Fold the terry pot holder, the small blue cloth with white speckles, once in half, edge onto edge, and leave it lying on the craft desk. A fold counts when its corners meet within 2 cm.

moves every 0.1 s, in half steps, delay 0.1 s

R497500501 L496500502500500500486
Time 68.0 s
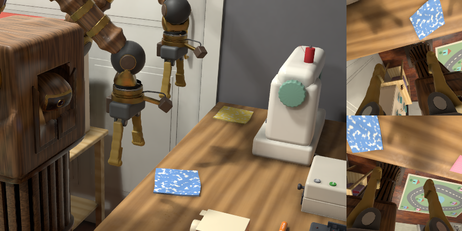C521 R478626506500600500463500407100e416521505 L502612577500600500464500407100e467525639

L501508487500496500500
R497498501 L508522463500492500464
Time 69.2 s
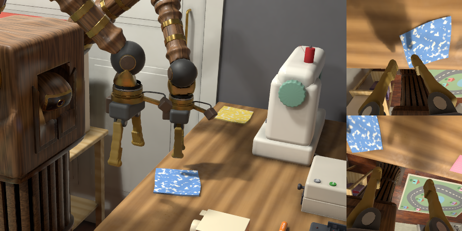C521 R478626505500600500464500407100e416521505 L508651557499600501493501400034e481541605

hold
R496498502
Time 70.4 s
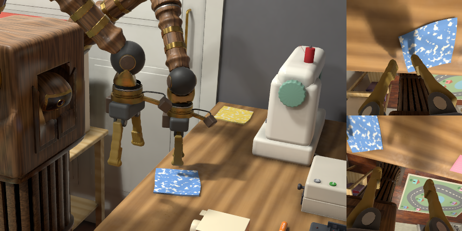C521 R478626506500600500464500407100e416521505 L507653557500600500494500400034e481542604

L495532497
L495542497
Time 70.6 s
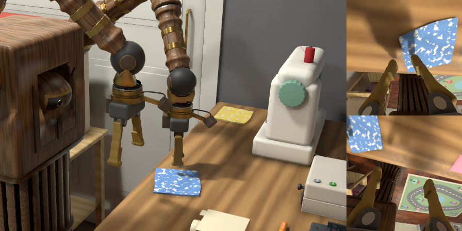C521 R478626506500600500464500407100e416521505 L507655556500600500494500400034e481543603

L497540498
L497532501
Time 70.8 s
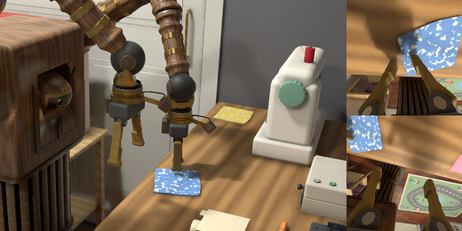C521 R478626506500600500464500407100e416521505 L507659556500600501494501400034e482545601

L497522501
L497512498
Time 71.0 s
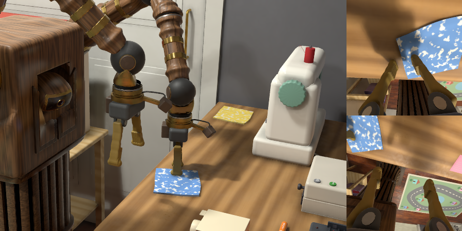C521 R477626506500600500464500407100e416521505 L507660556500600500495500400033e482546601

L498512496500498500494
L497512494
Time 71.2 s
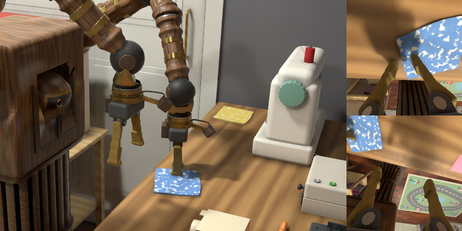C521 R478626506500600500464500407100e417521505 L507660556500600499495499400029e483546601

L497510494503500499490
L496510491
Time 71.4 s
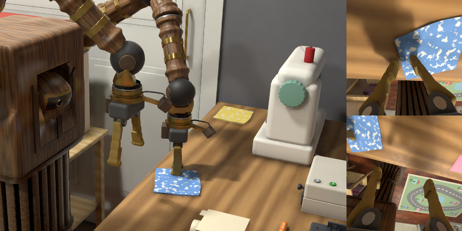C521 R478626506500600500464500407100e417521505 L507660554500600499495499400019e482546600

L495510493503500499490
L496510491
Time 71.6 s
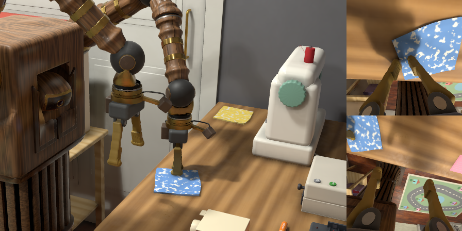C521 R478626506500600500464500407100e417521505 L507661554500600499495499400009e482546599

R499498502 L497508494502500501495
L497508494
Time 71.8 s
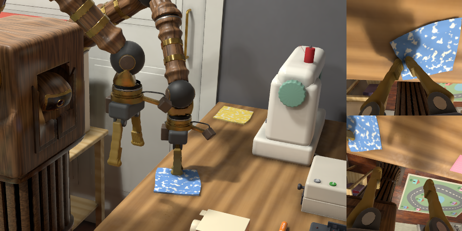C521 R478626506500600500464500407100e417521505 L507661553500600499495499400003e482547598

L496506495
L496506495
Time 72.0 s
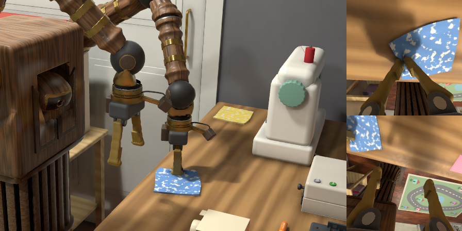C521 R478626506500600500464500407100e417521505 L507661553500600500495500400003e482547598

L496504495
L496488495500500500490
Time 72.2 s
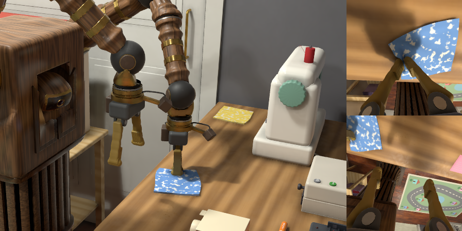C521 R478626506500600500464500407100e417521505 L507661552500600500495500400003e482547598

L495472493e512514507
L496458484e509510505
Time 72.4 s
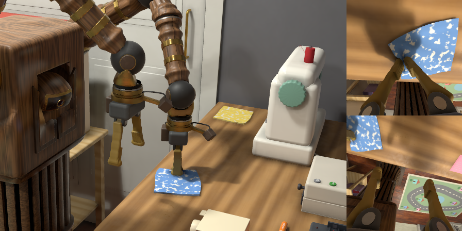C521 R478626506500600500464500407100e417521505 L507660552500600500495500400003e482547598

L494450471e505510499
L494456455e506518482
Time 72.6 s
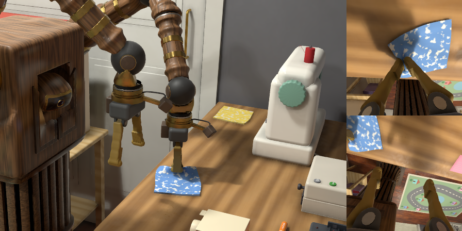C521 R478626506500600500464500407100e416521505 L507656550500600500495500400003e481545599

L495464441e506528469
L493480433e509542457
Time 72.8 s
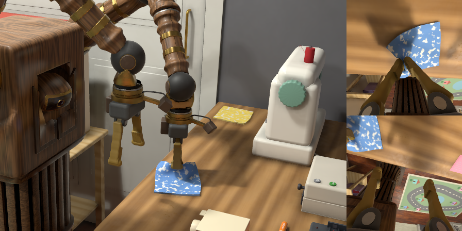C521 R478626506500600500464500407100e416521505 L507653546500600500495500400003e480545597

L494492431
L493506436
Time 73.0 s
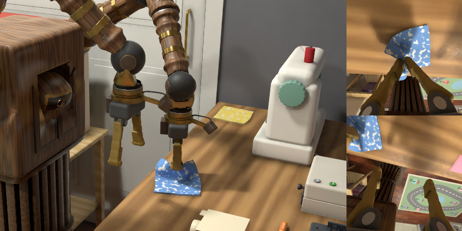C521 R478626506500600500464500407100e417521505 L506652540500600500495500400003e480547594

L494516446
L496514463
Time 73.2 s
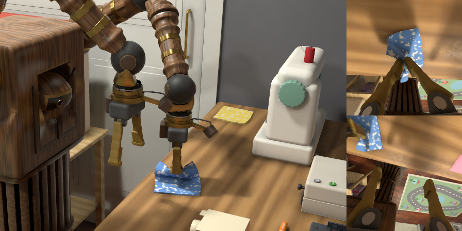C521 R478626506500600500464500407100e417521505 L506653535500600500495500400003e479549590

hold
L497502494
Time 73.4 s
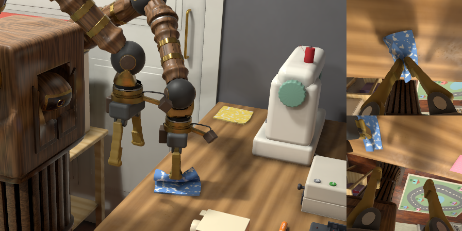C521 R478626506500600500464500407100e417521505 L506654533500600500495500400003e479551589

hold
hold
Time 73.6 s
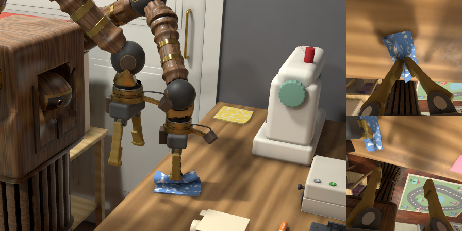C521 R478626506500600500464500407100e416521505 L506654532500600500495500400003e479551588

hold
L497506498
L497514494
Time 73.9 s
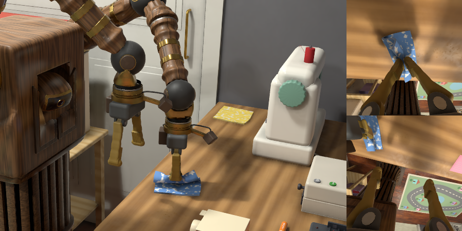C521 R478626506500600500464500407100e417521505 L506654532500600500495500400003e479551588

L496520491
L498518492501500498510
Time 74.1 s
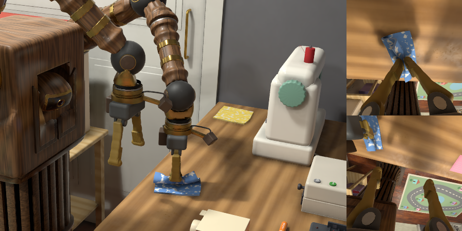C521 R478626506500600500464500407100e417521505 L506656532500600500495500400003e479552587

L498510492501500498506
L498502492500500500517
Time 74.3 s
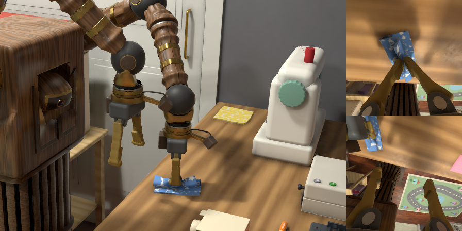C521 R478626506500600500464500407100e417521505 L506657531500600500495500400010e479554586

L496494491
L495486488498500499523
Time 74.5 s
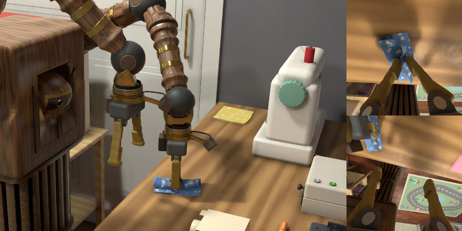C521 R478626506500600500464500407100e417521505 L506658530500600500495500400022e479554586

L494470490
L492452493498500499525
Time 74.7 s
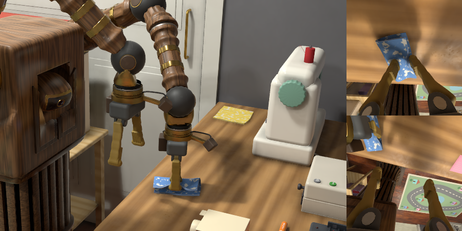C521 R478626506500600500464500407100e417521505 L506656529500600500495500400036e479553585

L485432503500500500500
L476418514500500500524
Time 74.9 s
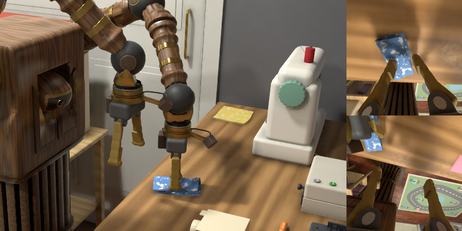C521 R478626506500600500464500407100e417521505 L506653529500600500495500400055e478551586

L464416526e493462533
L454422536
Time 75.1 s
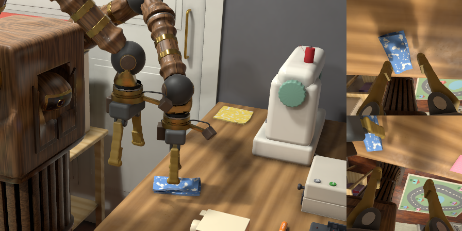C521 R478626506500600500464500407100e417521505 L504646530500600500495500400070e475545589

L454438540
L458454536
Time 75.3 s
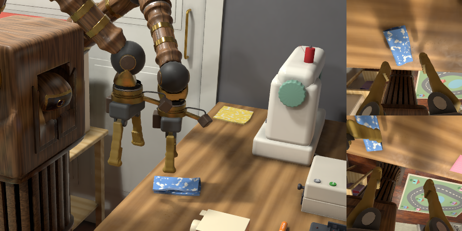C521 R478626506500600500464500407100e416521505 L500640533501600500495500400070e473540593

L470474524
hold
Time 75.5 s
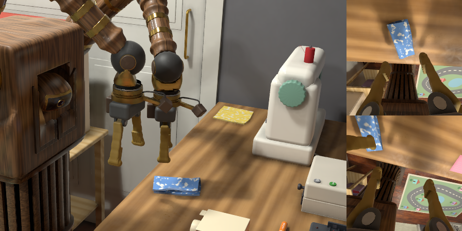C521 R478626506500600500464500407100e416521505 L497637535501600499495500400070e471537596

hold
hold
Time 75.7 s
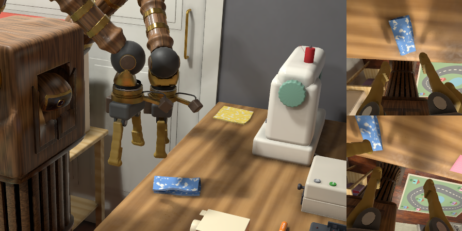C521 R478626506500600500464500407100e416521505 L496636536501600500495500400070e471536596

L496498502
hold
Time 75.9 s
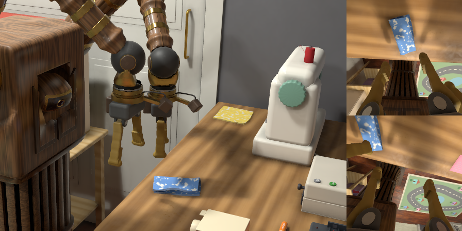C521 R478626506500600500464500407100e416521505 L496636536500600500495500400070e471536596

hold
hold
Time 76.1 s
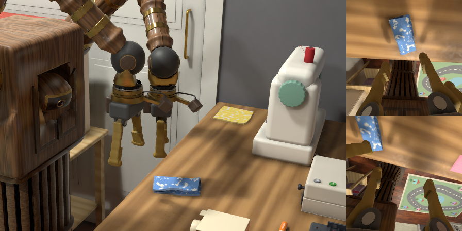C521 R478626506500600500464500407100e416521505 L496636536500600500495500400070e471536596

hold
hold
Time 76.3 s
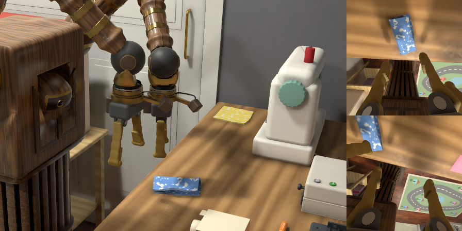C521 R478626506500600500464500407100e416521505 L496636536500600500495500400070e471536596

hold
hold
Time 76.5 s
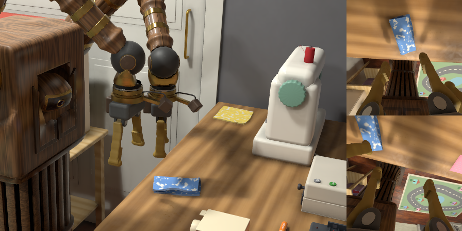C521 R478626506500600500464500407100e416521505 L496636536500600500495500400070e471536596

hold
hold
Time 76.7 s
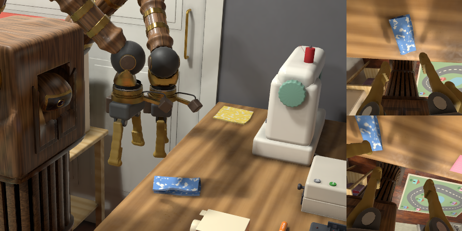C521 R478626506500600500464500407100e416521505 L496636536500600500495500400070e471536596

hold
hold
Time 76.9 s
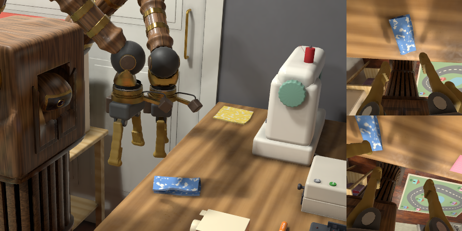C521 R478626506500600500464500407100e416521505 L496636536500600500495500400070e471536596

hold
hold
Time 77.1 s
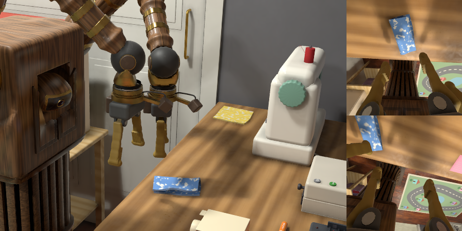C521 R478626506500600500464500407100e416521505 L496636536500600500495500400070e471536596

done
